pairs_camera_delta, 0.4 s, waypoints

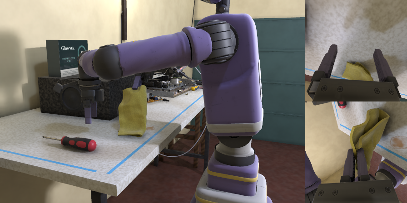R -56 -46 906, -24 79 -57, 19 61 77, 5. L -197 49 860, -1 97 22, 1 -22 97, 65. Camera 298, 0 -98 -22

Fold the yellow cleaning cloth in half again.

R: position x=+9 y=+13 z=+25 rotation rx=-3.5 ry=-0.1 rz=+0.9 | L: position x=+0 y=+0 z=-1
